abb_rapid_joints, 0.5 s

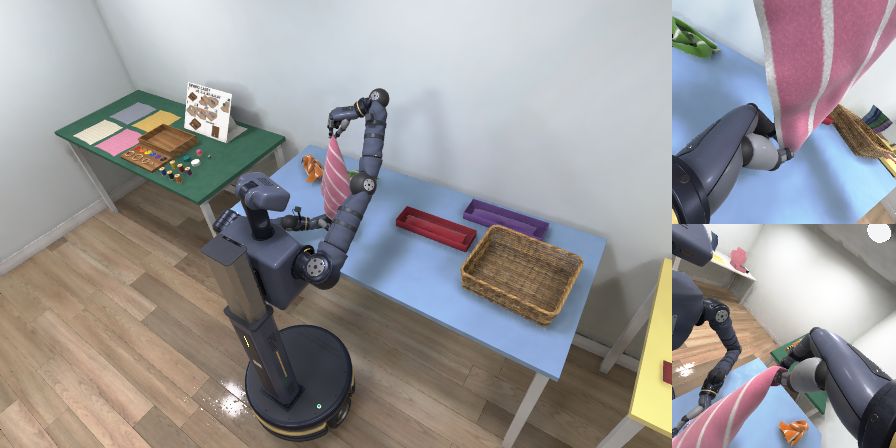R joints 117 1 -40 24 126 -115 -52, 483 -4 517, -21 37 -91, -44 79 42, 0, tips 14 38 126, 16 53 126, 6 45 63, -11 43 56, -22 42 51. L joints 18 39 -46 132 22 -33 99, 418 -29 87, 0 -96 -27, -100 0 -1, 0, tips 15 -39 125, 16 -53 126, 7 -45 63, -10 -43 56, -22 -42 51. Torso joints 583. Base. Camera -560 -869 1336, 55 48 -69, 58 -81 -10
T_ROB_R: MoveAbsJ [116.6,0.6,-39.6,23.8,126.0,-115.4,-52.1], vmax, fine, tool0;
T_ROB_R: g_MoveTo 0.0;
T_ROB_R: Set_thumb [14.3,38.5,125.7];
T_ROB_R: Set_index [16.3,53.4,126.1];
T_ROB_R: Set_middle [6.3,44.6,62.9];
T_ROB_R: Set_ring [-10.5,42.7,55.7];
T_ROB_R: Set_little [-22.2,42.2,50.9];
T_ROB_L: MoveAbsJ [18.1,39.0,-46.5,132.1,22.4,-33.3,99.1], vmax, fine, tool0;
T_ROB_L: g_MoveTo 0.0;
T_ROB_L: Set_thumb [14.6,-39.5,124.8];
T_ROB_L: Set_index [16.2,-53.4,126.1];
T_ROB_L: Set_middle [6.5,-44.9,62.9];
T_ROB_L: Set_ring [-10.0,-42.5,56.0];
T_ROB_L: Set_little [-21.7,-41.5,50.8];
Set_torso [583.2];
Set_base [0.0,0.0,0.0];

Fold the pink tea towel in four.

T_ROB_R: MoveAbsJ [116.9,6.8,-39.6,32.2,124.1,-110.6,-43.4], vmax, fine, tool0;
T_ROB_R: Set_thumb [15.7,54.0,120.9];
T_ROB_R: Set_index [18.5,38.7,121.3];
T_ROB_R: Set_middle [6.3,43.8,63.4];
T_ROB_R: Set_ring [-10.7,42.8,55.4];
T_ROB_R: Set_little [-21.4,41.3,51.0];
T_ROB_L: MoveAbsJ [24.3,48.6,-44.0,135.6,33.3,-34.6,99.3], vmax, fine, tool0;
T_ROB_L: Set_thumb [15.7,-52.6,119.9];
T_ROB_L: Set_index [18.3,-39.4,121.1];
T_ROB_L: Set_middle [6.5,-44.7,62.9];
T_ROB_L: Set_ring [-10.1,-42.8,55.9];
T_ROB_L: Set_little [-21.3,-41.5,50.7];
